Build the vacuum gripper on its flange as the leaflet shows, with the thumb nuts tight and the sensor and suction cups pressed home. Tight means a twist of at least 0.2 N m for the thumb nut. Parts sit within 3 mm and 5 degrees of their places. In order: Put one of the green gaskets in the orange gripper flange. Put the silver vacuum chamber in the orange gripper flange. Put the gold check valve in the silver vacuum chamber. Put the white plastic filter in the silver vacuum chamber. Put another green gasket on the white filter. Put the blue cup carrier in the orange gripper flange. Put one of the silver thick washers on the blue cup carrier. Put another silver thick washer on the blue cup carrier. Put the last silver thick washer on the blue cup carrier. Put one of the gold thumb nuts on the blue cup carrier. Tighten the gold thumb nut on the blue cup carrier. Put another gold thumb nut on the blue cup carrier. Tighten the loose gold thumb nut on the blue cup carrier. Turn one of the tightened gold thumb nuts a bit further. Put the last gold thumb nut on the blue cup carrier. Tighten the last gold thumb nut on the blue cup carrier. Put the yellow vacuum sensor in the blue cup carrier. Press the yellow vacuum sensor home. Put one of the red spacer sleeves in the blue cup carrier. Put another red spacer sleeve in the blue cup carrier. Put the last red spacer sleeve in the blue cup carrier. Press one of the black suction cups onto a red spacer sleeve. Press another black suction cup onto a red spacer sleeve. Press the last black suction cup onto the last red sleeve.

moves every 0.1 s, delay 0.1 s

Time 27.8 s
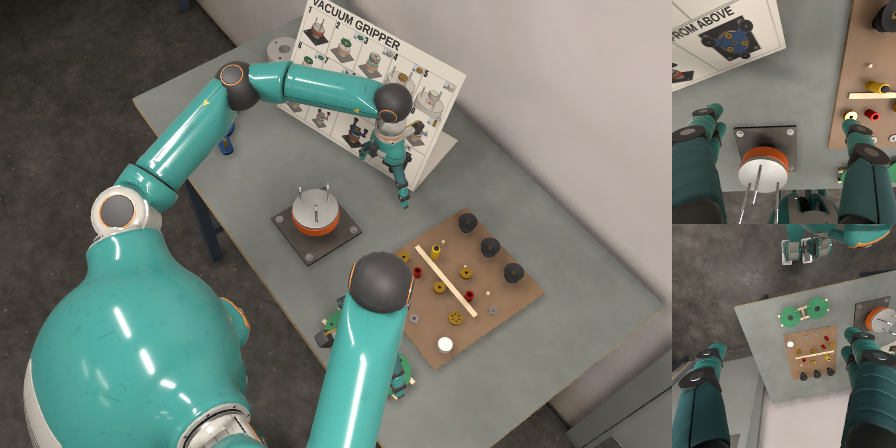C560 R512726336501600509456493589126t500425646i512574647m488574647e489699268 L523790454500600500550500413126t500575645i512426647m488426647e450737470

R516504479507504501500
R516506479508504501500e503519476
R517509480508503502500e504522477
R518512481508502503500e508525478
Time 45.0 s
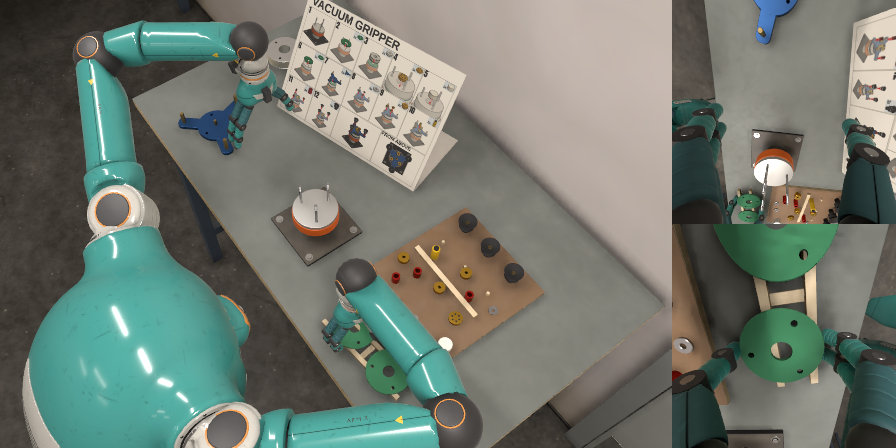C560 R506817379500600500420500440085t500445645i512547647m488548647e539746312 L457779482500600500577500564126t500575645i512426647m488426647e383732484

R500489500
R500489500t500502500i500499500m500498500
R500488500
R500491500
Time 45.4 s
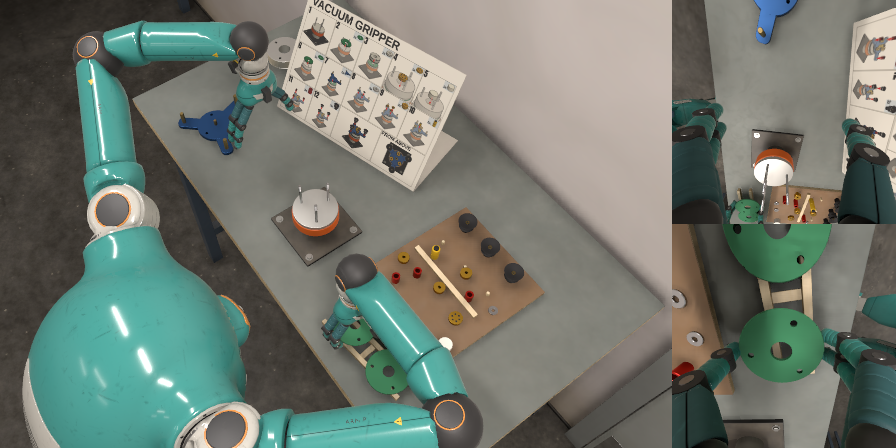C560 R506812379500600500420500440086t500444645i512547647m488548647e539743312 L457779482500600500577500564126t500575645i512426647m488426647e383732484

R500496500i500500499e499494500
R500499500499500501500
hold
R500499500500500500500
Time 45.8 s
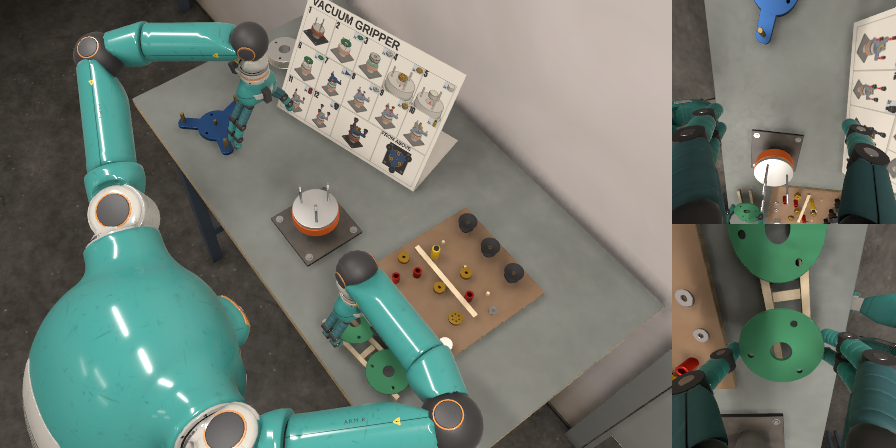C560 R506810379500600500420500440086t500444645i512547646m488548647e538741312 L457779482500600500577500564126t500575645i512426647m488426647e383732484

R500500500i500500501
R500499501
R498492504i500499501
R497484508
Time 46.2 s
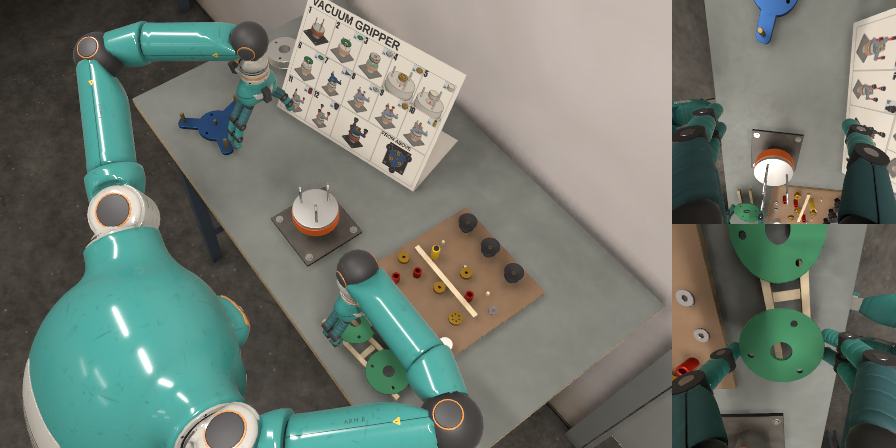C560 R506810379500600500420500440087t500444645i512548647m488548647e538741312 L457779482500600500577500564126t500575645i512426647m488426647e383732484

R496476512
R495471515
R494469517
R493470517
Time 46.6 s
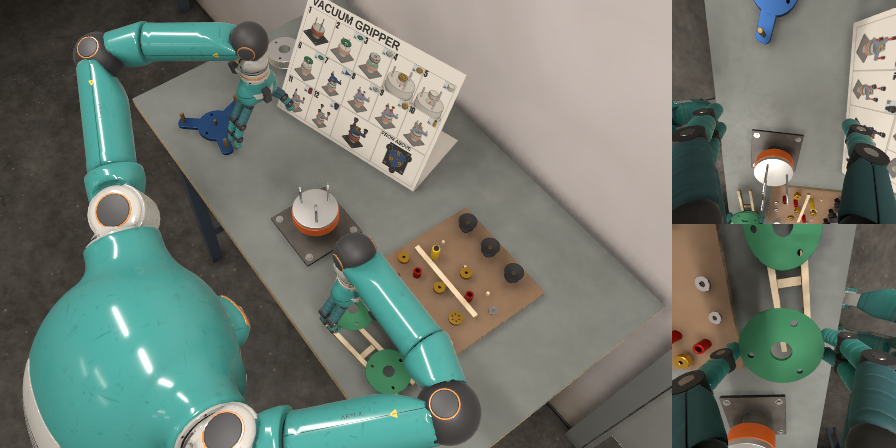C560 R504800383500600500420500440087t500444645i512547647m488548647e537736316 L457779482500600500577500564126t500575645i512426647m488426647e383732484

R493471519
R492473522501501500500
R491478526501502500500
R491482529502503500500
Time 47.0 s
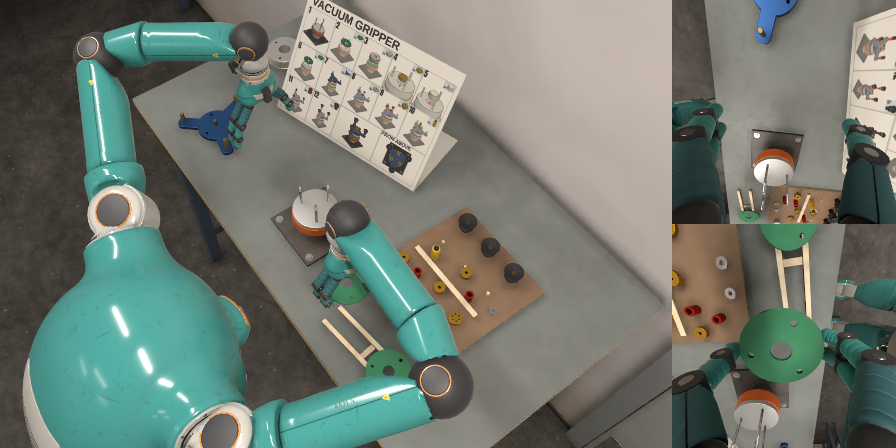C560 R502789390500600500420500440087t500444645i512547647m488548647e534731324 L457779482500600500577500564126t500575645i512426647m488426647e383732484

R491486532503504500500e488490525
R490487533503504500500 Le500498500
R490489532502504500500e487494526
R490488532503504500500
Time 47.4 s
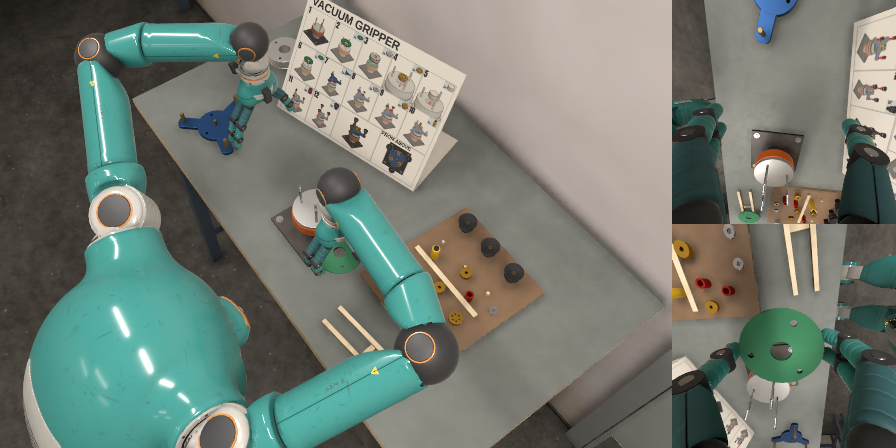C560 R497781405499600503417501445087t500444645i512547647m488548647e529726335 L457779482500600500577500564126t500575645i512426647m488426647e383732484

R490495531502504501500
R490491533503504500500
R489496534
R488500534
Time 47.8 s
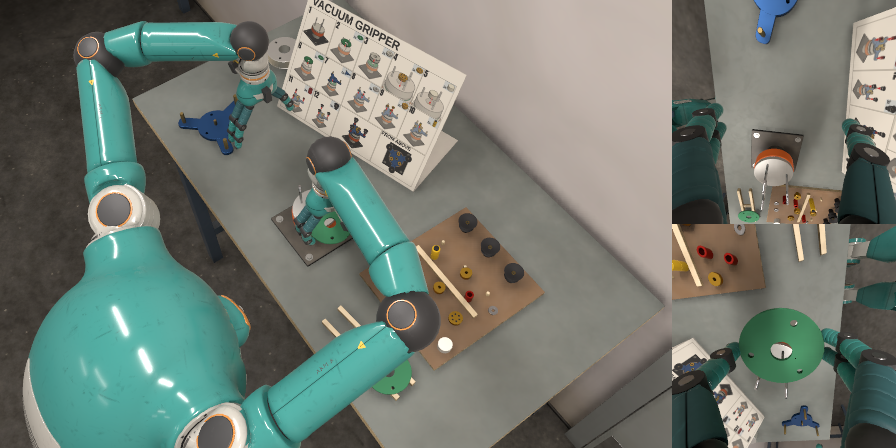C560 R494778417499600506414502449087t500444645i512547647m488548647e523725347 L457779482500600500577500564126t500575645i512426647m488426647e383732484

R487503533
R487503533
R489504530
R491507525
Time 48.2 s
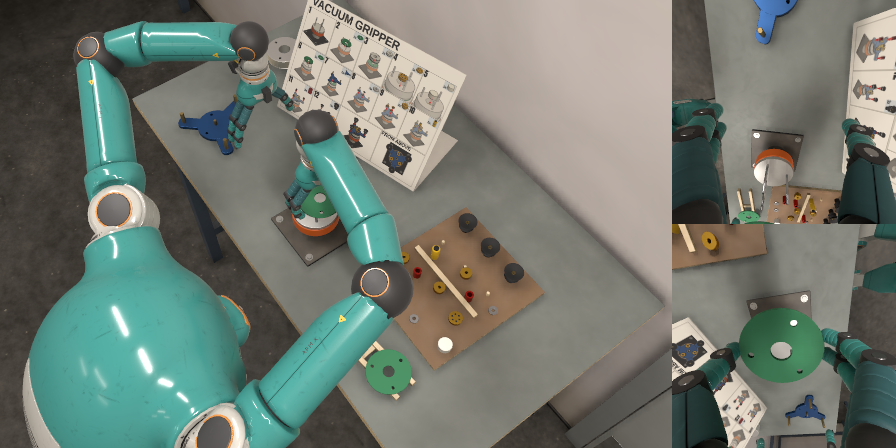C560 R488778434499600506413503450086t500444645i512547647m488548647e513727360 L457779482500600500577500564126t500575645i512426647m488426647e383732484

R494510515
R497512506
R500508501
hold
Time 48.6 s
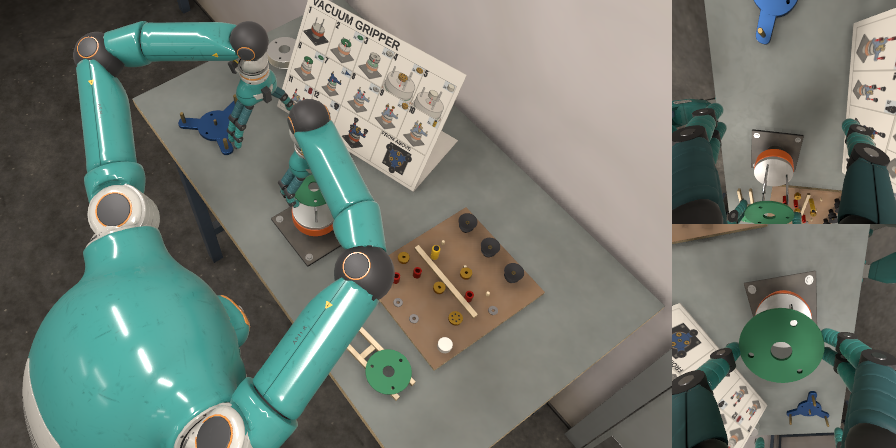C560 R485782441499600507413503450086t500444645i512547647m488548647e508729366 L457779482500600500577500564126t500575645i512426647m488426647e383732484

hold
hold
R500502500499500500500
R500504501497500499500
R499505501496501498500
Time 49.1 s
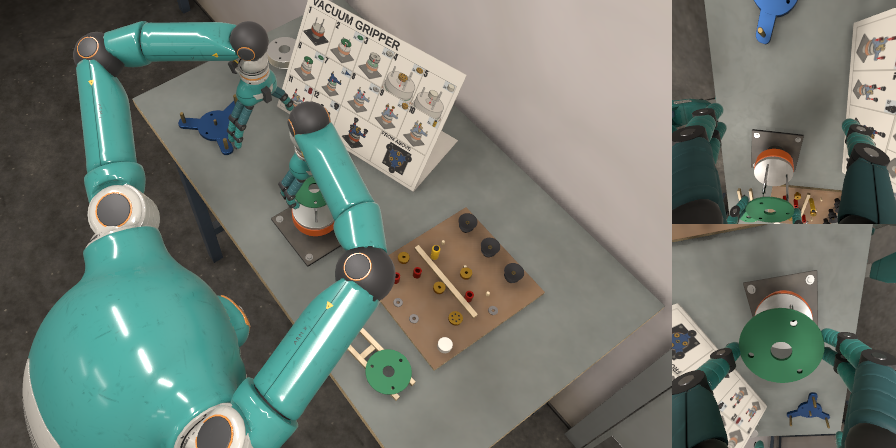C560 R485783441499600507413503450086t500444645i512547647m488548647e508730366 L457779482500600500577500564126t500575645i512426647m488426647e383732484

R499504500497501498500
hold
hold
hold
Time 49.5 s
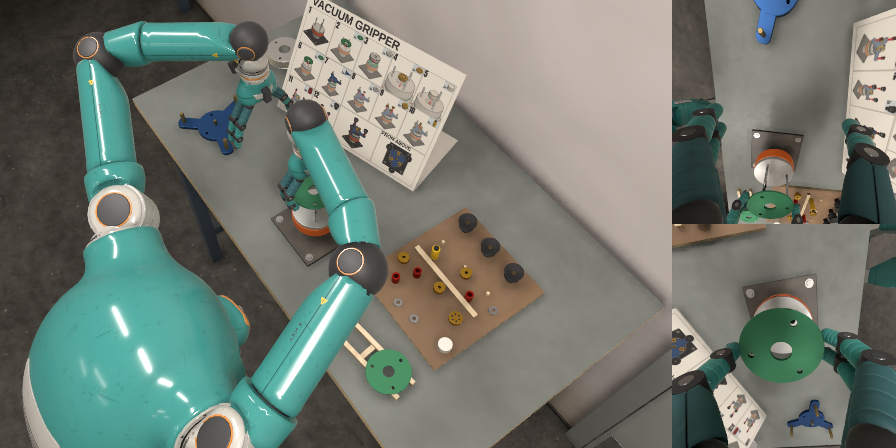C560 R485784441502600502413503451086t500444645i512547647m488548647e506730368 L457779482500600500577500564126t500575645i512426647m488426647e383732484

R500502500
R500504500
R500506500
R500505500
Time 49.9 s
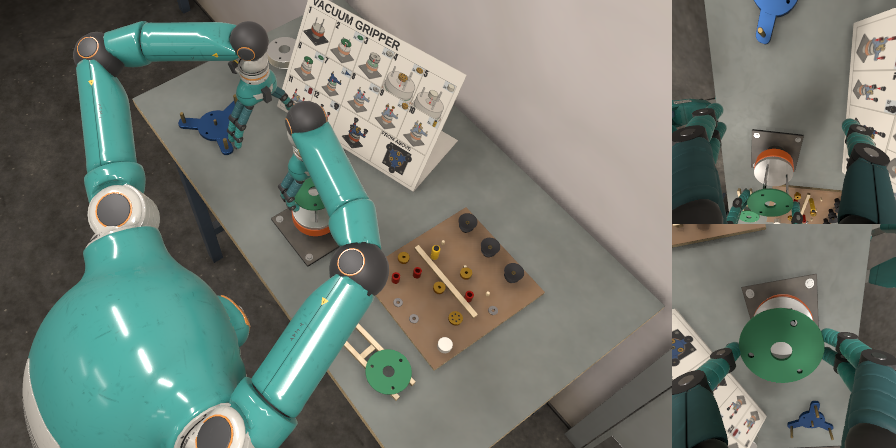C560 R485785441502600502413503451086t500444645i512547647m488548647e506731368 L457779482500600500577500564126t500575645i512426647m488426647e383732484

R499505500
R500505500499500500500
R500503500
hold
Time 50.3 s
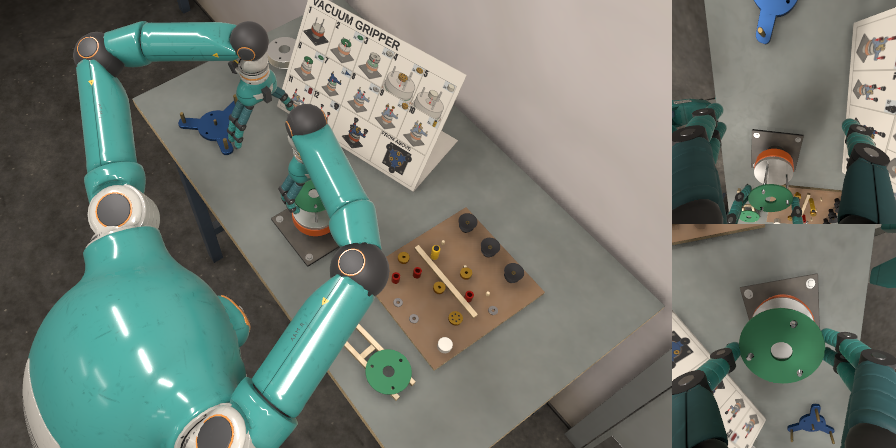C560 R485788441502600502413502451086t500444645i512547647m488548647e506732369 L457779482500600500577500564126t500575645i512426647m488426647e383732484

hold
R500503500
R500506500
R499509500
R499510500
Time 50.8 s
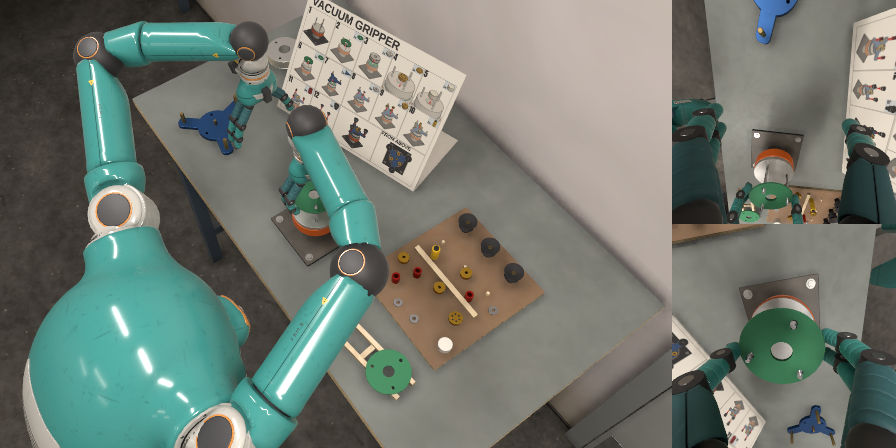C560 R485789441502600502413502451086t500444645i512547647m488548647e506733369 L457779482500600500577500564126t500575645i512426647m488426647e383732484

R500511500
R499511500t500505501i500503500m500503500
R499510500t500506501
R499509500t500507501
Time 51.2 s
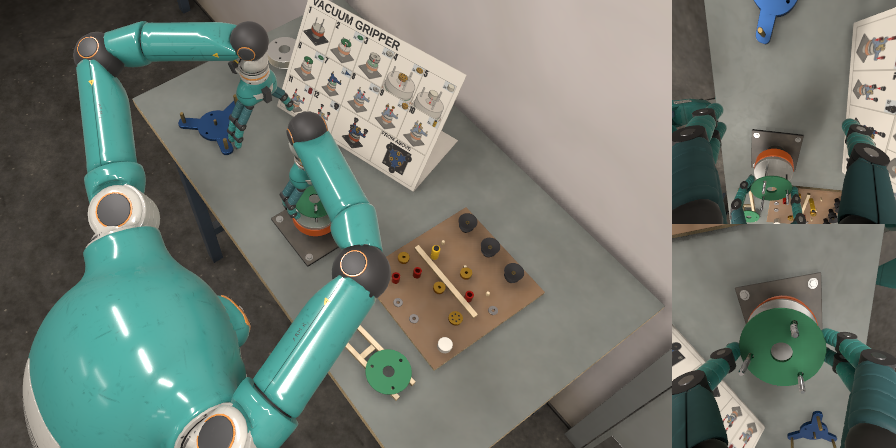C560 R485794441502600502413502451085t500444645i512547647m488547647e507735369 L457779482500600500577500564126t500575645i512426647m488426647e383732484

R499508500t500507500
R499506500t500507500
Rt500507500
R498501499t500507500
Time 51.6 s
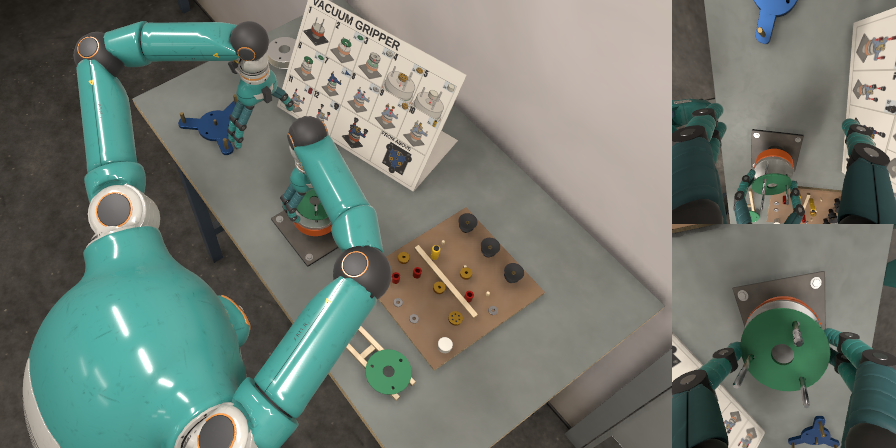C560 R485797441502600502413502451085t500447645i512549647m488549647e508736369 L457779482500600500577500564126t500575645i512426647m488426647e383732484

hold
Rt500507500
Rt500503501i500505500m500505500
Rt500494501i500513500m500513500
Rt500493501i500514500m500514500
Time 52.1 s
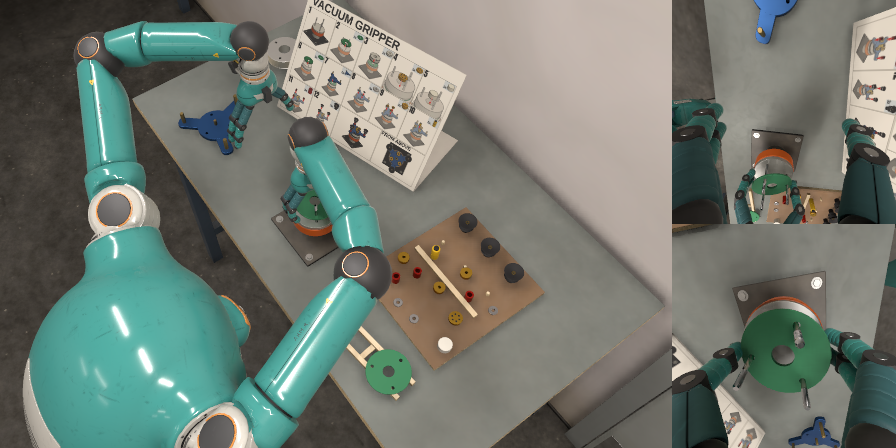C560 R485797441502600502413502451088t500447645i512552647m488552647e508737369 L457779482500600500577500564126t500575645i512426647m488426647e383732484

Rt500490500
Rt500491499
hold
Rt500498500
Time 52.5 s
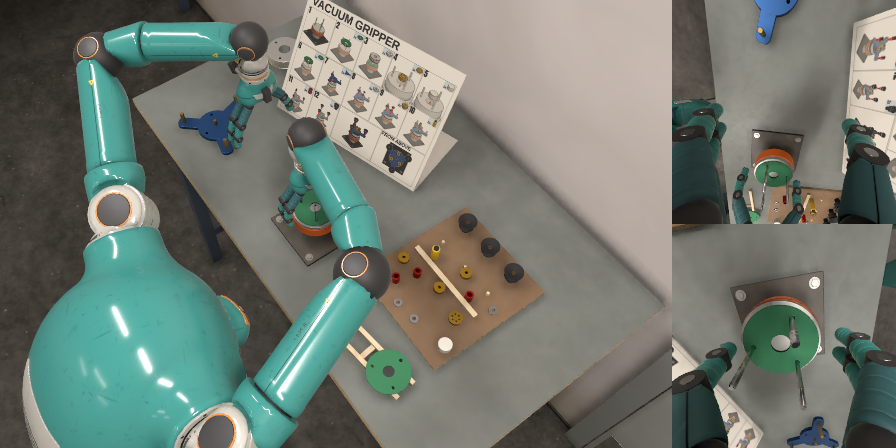C560 R485797441502600502413502451109t500437646i512564647m488563647e508737369 L457779482500600500577500564126t500575645i512426647m488426647e383732484

hold
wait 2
R500498500
R500488500
R500476500
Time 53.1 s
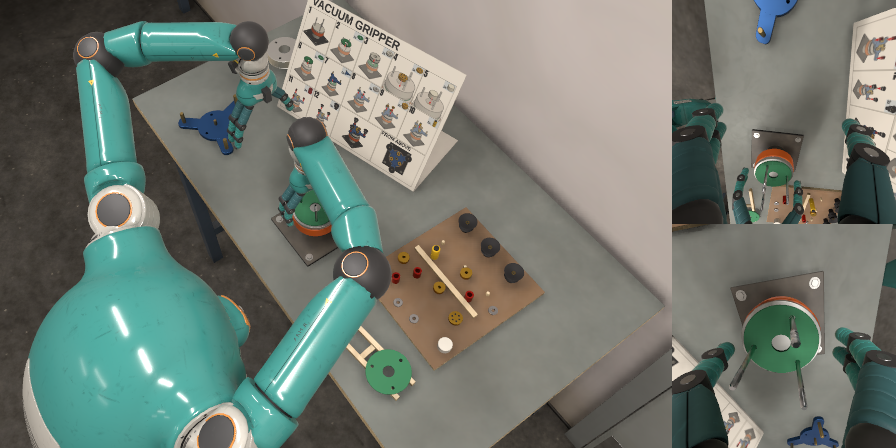C560 R485797441502600501413502451112t500435646i512564647m488564647e508736369 L457779482500600500577500564126t500575645i512426647m488426647e383732484

R501465498
R504460494
R512466483
R519478472
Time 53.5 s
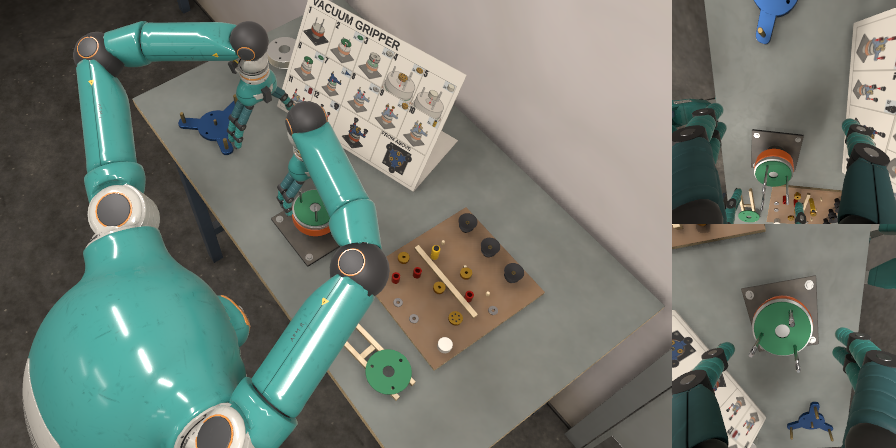C560 R486783440502600502413502451112t500435646i512564647m488564647e506730368 L457779482500600500577500564126t500575645i512426647m488426647e383732484

R525490464500500501500
R526498461499499501500
R526501462
R526501462499500501500
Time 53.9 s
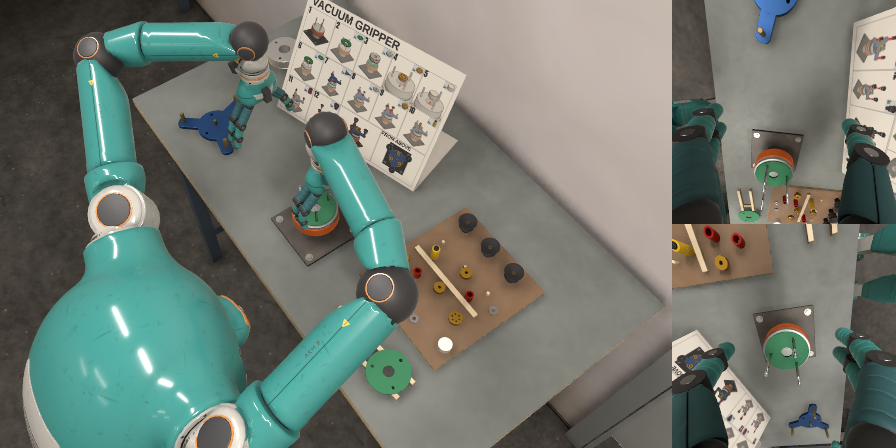C560 R495777426501600502413502450112t500435646i512564647m488564647e518726354 L457779482500600500577500564126t500575645i512426647m488426647e383732484

R526501462499500501500
R525501462
R523501464
R520501468499500501500e512499467
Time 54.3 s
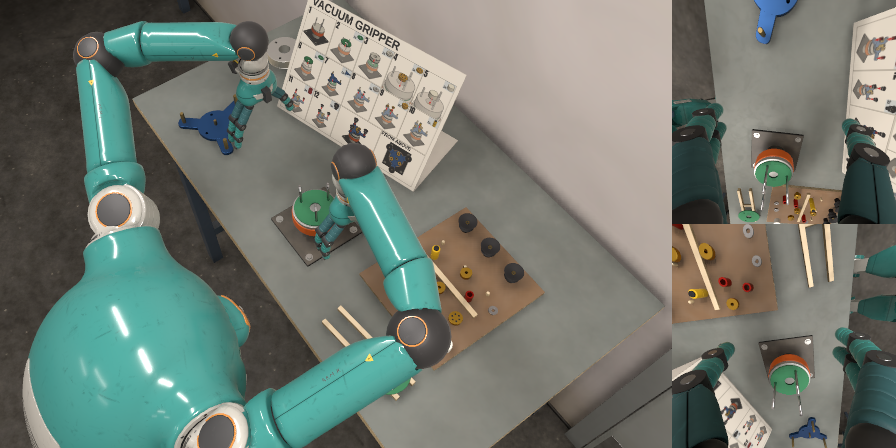C560 R505778411500600501413501450112t500435646i512564647m488564647e528727337 L457779482500600500577500564126t500575645i512426647m488426647e383732484

R516501475
R512501482
R506502491
R502499498
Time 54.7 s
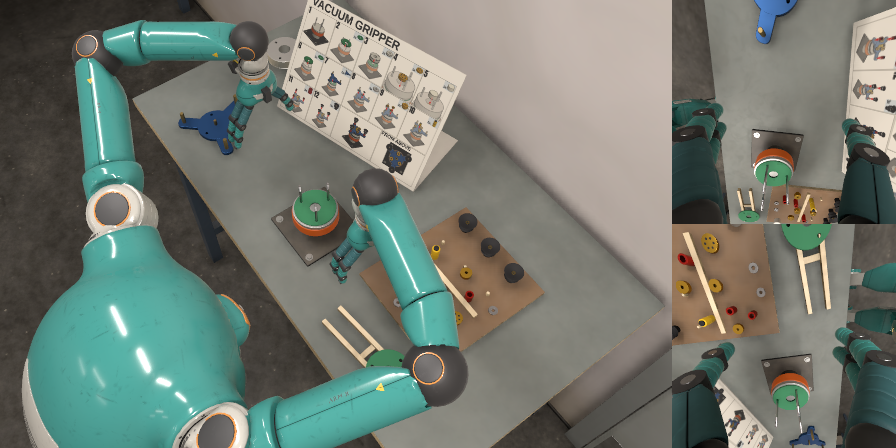C560 R512778399499600501413500450112t500435646i512564647m488564647e532727325 L457779482500600500577500564126t500575645i512426647m488426647e383731484

hold
hold
hold
R500500499
R501500498 B500502500
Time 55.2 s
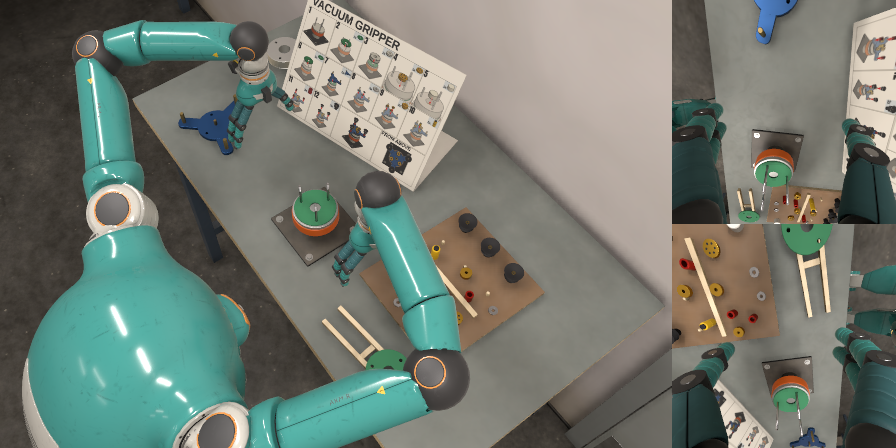C560 R513778397499600501413500450112t500435646i512564647m488564647e532727325 L457779482500600500577500564126t500575645i512426647m488426647e383731484

R501500496 B501504500
R501500496 B501505500
R501500495 B502506500
R502500493 B502507500
